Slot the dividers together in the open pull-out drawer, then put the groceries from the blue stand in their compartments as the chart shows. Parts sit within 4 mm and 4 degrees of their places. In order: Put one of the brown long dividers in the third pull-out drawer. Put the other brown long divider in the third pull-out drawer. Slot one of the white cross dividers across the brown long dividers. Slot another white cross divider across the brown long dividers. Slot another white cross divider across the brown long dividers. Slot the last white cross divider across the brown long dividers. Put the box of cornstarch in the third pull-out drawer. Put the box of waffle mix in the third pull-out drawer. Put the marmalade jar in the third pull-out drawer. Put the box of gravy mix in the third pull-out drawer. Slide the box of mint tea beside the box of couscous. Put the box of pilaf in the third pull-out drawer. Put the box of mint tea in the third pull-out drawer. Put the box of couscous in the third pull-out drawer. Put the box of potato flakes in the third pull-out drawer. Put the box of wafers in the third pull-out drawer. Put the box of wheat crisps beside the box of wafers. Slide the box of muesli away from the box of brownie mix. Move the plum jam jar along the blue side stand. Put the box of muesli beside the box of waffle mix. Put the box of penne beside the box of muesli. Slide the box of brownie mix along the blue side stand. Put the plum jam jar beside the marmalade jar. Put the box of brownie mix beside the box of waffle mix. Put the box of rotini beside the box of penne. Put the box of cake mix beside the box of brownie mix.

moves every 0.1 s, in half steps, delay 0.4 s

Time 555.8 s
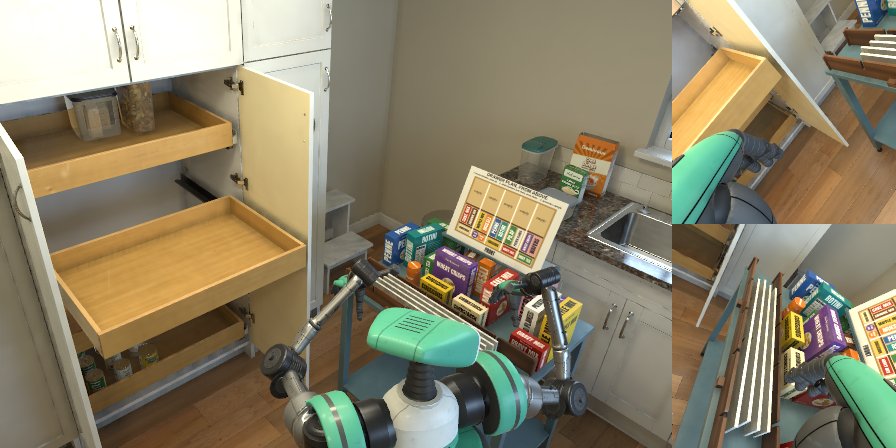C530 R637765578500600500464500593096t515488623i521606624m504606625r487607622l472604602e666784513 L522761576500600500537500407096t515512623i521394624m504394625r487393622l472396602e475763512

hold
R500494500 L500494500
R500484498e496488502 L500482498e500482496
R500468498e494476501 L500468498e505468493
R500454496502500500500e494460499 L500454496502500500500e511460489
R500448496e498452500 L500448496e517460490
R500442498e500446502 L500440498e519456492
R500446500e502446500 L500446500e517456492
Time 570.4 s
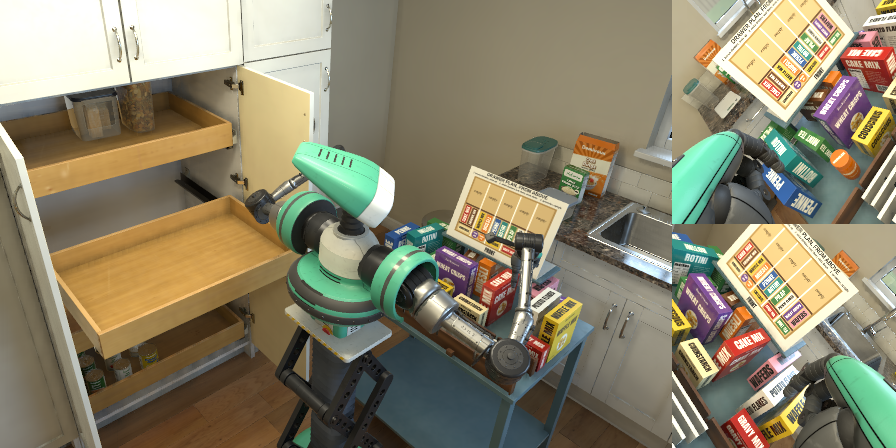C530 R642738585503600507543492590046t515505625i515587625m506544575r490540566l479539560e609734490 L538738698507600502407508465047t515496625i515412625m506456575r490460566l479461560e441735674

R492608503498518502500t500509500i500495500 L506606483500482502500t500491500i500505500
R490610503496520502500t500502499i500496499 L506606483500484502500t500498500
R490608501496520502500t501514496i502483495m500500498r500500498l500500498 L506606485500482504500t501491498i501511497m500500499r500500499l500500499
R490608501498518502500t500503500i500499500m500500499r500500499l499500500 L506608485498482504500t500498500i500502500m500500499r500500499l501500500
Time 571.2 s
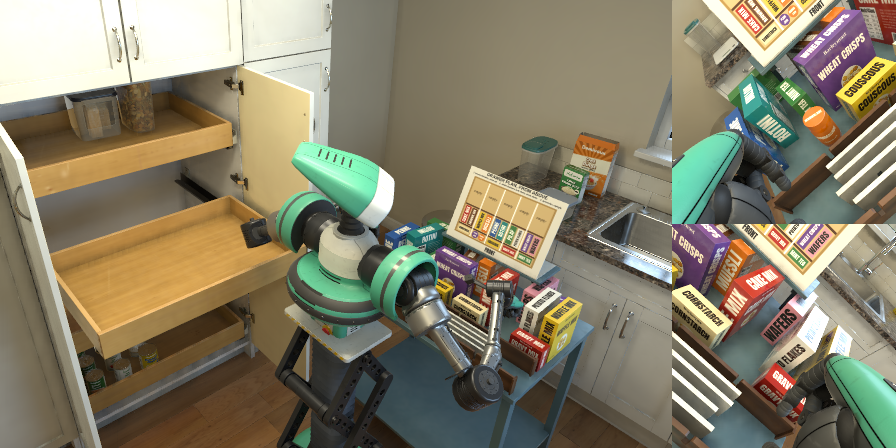C530 R637783585501600502565498576011t515527624i516562624m506544574r490540566l479539559e595752487 L540782691502600501418502442014t515475624i516435625m506456574r490460566l478461559e438753659

R498548500500502500500 L500548498500498500500i498489503
R500522500 L498522500t500504501
R500506500
L500500500
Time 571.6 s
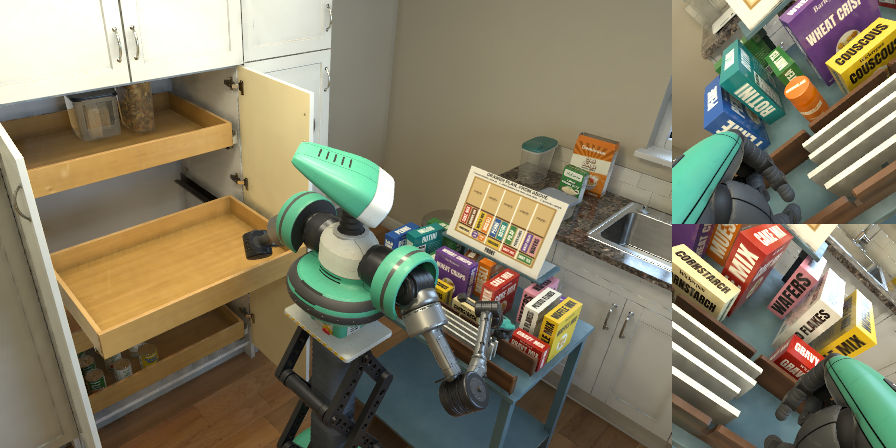C530 R635804586499600500574500568009t515529624i515563625m506544574r490540566l479539559e588760489 L541803688500600499425500434000t516462622i517446622m506456573r490460565l479461558e440761652

hold
R500506500 L502508500500498500500
R498524498498500500500 L502522504
R496538498 L502536504502498500500
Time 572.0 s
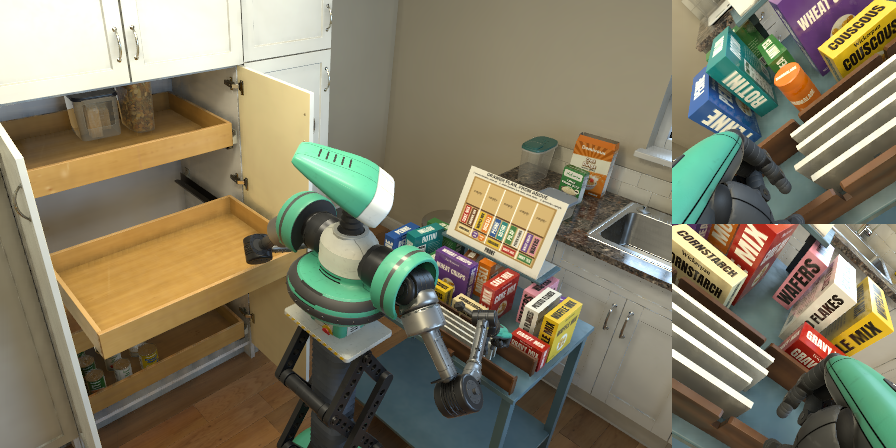C530 R635811585499600500574500567011t515528624i515565625m506544574r490540566l478539560e586762490 L541809688500600499426500433011t515472624i515435625m506456574r490460566l479461560e440763650

R496540500 L502540504502498500500
R498538500500498498500 L500538500
R500534500 L500534500
R500526500 L500526500
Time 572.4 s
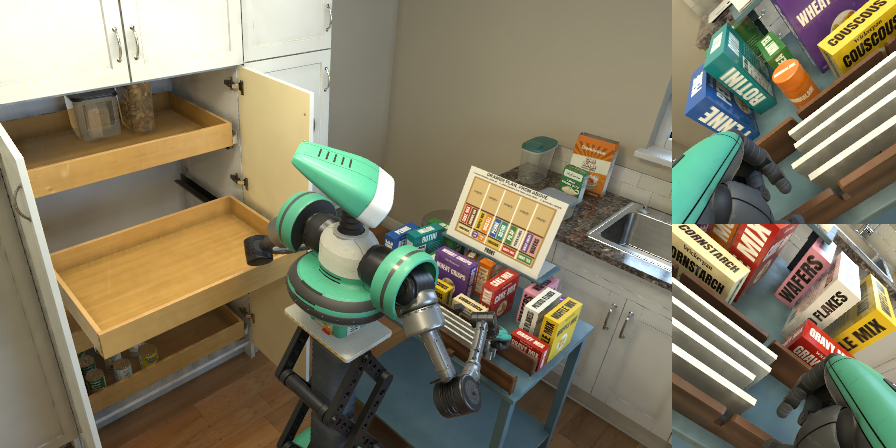C530 R635814585499600500574501567011t515528624i515565625m506544574r490540566l478539560e585762490 L542812688500600499426500432011t515472624i515435625m506456574r490460566l479461560e441763650

R500512500 L500514500
hold
hold
hold
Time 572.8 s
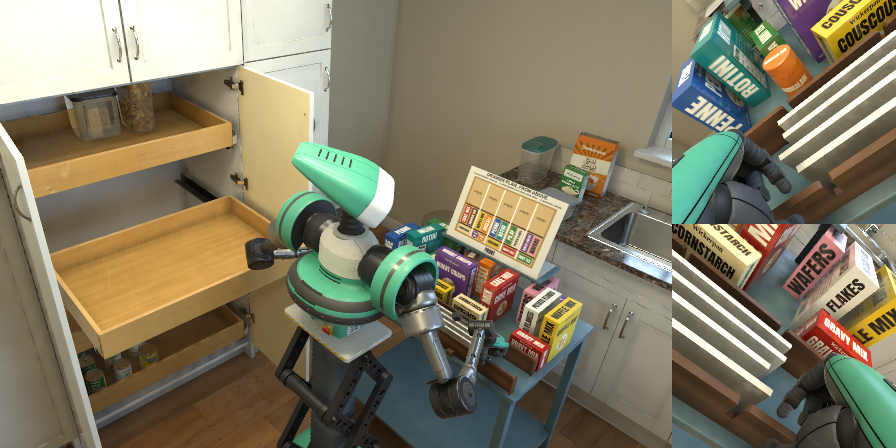C530 R634821585500600499574500568011t515528624i515565625m506544574r490540566l478539560e583764491 L542820688500600500427500432011t515472624i515435625m506456574r490460566l479461560e442766647

Rt500506500i500496500 Lt500495500i500504500
hold
Ri500496500 Lt500495500i500504500
Rt500504500i500496500 Lt500496500i501504500
Rt500504500i500496500 Lt500496500i501504500
Rt500504500i500496500 Lt500496500i501504500
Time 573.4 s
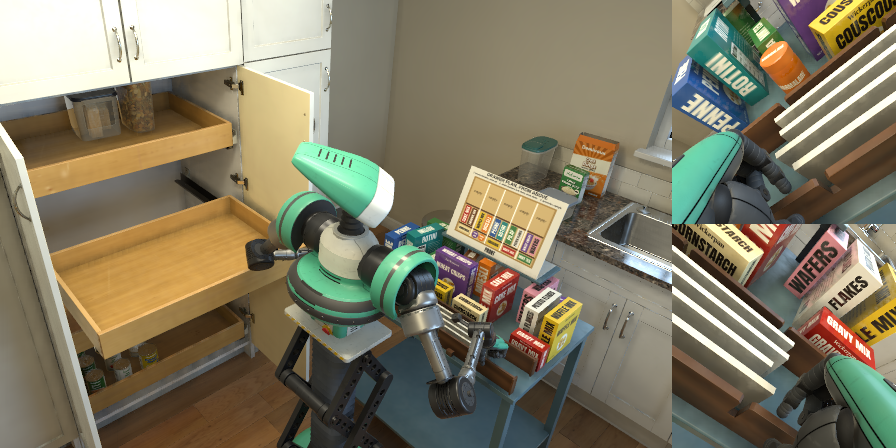C530 R634822585500600500574500568008t515531624i515563625m506544574r490540566l478539560e583765491 L542821688500600500427500432008t515469624i515437625m506456574r490460566l479461560e442766647

Rt500501500i500495500 Lt500496500i500504500
Rt500499500i501495500 Lt500501500i500504500
Rt501514495i502487495m500500499r500500499l500500499 Lt501487495i502512495m500500499r500500499l500500499
Rt504531486i506474486m500500497r500500497l501500497 Lt503471487i505526487m500500497r500500497l500500497
